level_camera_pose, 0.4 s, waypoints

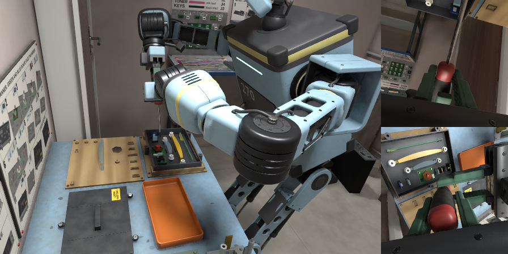R -79 333 834, 13 85 -51, 23 -52 -82, 36. L -69 357 815, -22 57 79, -96 1 -28, 27. Base. Camera 1399, 4 48 88, 100 -9 0
R480583458513585449523448418036 L483589454478557579404501472027 B500500500

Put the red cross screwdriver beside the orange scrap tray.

R480583459512586450523448418054 L483589454478558579404501472000
